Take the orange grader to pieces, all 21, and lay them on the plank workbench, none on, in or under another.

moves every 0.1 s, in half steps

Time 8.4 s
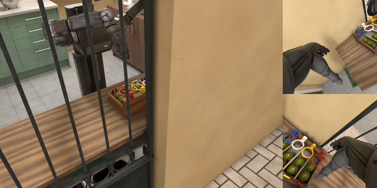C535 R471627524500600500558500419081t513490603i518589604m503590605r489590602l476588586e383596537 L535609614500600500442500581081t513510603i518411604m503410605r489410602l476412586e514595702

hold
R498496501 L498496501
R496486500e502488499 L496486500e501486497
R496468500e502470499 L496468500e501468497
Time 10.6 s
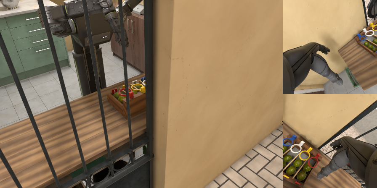C535 R472610524499600500558500419081t513490603i518589604m503590605r489590602l476588586e383579537 L535593614500600500442500581081t513510603i520411604m505410605r492467562l483468558e514578702

Ll500499492
Lr500500496l500500497
L502500503498498501500r500499497
L514502510495494503500r500499497
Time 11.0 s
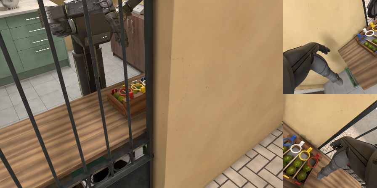C535 R472610524500600500558500419081t513490603i518589604m503590605r489590602l476588586e383579537 L535593614500600500441500581081t513511603i520411604m505410605r492466557l482467550e514579702

L533508522490488506500r500500499e507524515
R498498501 L554518532486482511500e510540522
L574532541482476516500e513556527
L589550545478472521500e518576529
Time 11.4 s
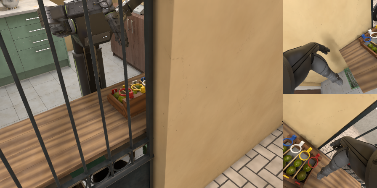C535 R472610524500600500558500419081t513490603i518589604m503590605r489590602l476588586e383579537 L543595618494600493435502576081t513511603i520411604m505410605r492466556l482467550e515585705

L599570543475470528500e523594525
L602596532474470533500e529610515
L597622511475472535500e536620496
L585644481479478537500e540626474
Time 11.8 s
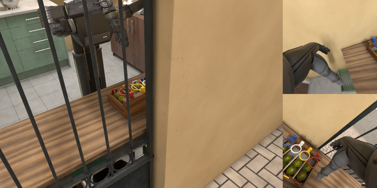C535 R472610524500600500558500419081t513490603i518589604m503590605r489590602l476588586e383579537 L559609623479595476423499564081t513511603i520411604m505410605r492466556l482467550e520602708

Re502502499 L565658442482484538500e545626447
L538666400488492536500e548622419
L505662356495502529500e548610390
L472648320501512521500e547588363
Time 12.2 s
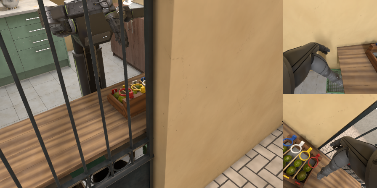C535 R472610524500600500558500419081t513490603i518589604m503590605r489590602l476588586e383580537 L567632613463587466420489559081t513511603i520411604m505410605r492466556l482467550e527622698

L446624297506518510500e541560343
L423596288512524500500e532530332
L408570291515528486500e522502327
L404544303519528474500e510474327
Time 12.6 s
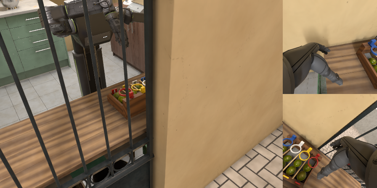C535 R472610524499600500558500419081t513490603i518589604m503590605r489590602l476588586e383579537 L557654577454586477429480568081t513511603i520411604m505410605r492466556l482467550e533629672

L407520322518528462500e498454337
L416502347518526455500e487436351
L429486372516522451500e479428371
Re502504499 L447476396514518451500e473428389
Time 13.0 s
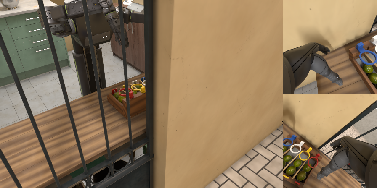C535 R472610524500600500558500419081t513490603i518589604m503590605r489590602l476588586e383579537 L544657551471595493437487577081t513511603i520411604m506410605r492466556l482467550e532621647

L461470418510516453500e470432410
L473468436506512458500e472442430
L483472456504508466500e475450447
L492478472504506476500
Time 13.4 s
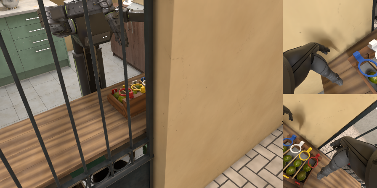C535 R471610524500600500558500419081t513490603i518589604m503590605r489590602l476588586e383579537 L540653539494600499441497581081t513511603i520411604m506410605r492466556l482467550e528611635

L496486486
hold
L497496499
L498498501499500498500
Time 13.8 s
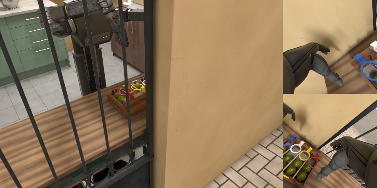C535 R472610524500600500558500419081t513490603i518589604m503590605r489590602l476588586e383580537 L540651537499600500442499582081t513511603i520411604m506410605r492466556l482467550e526608632

hold
hold
hold
Rr500497501
Ri501500500m501500500r500480500l501490505
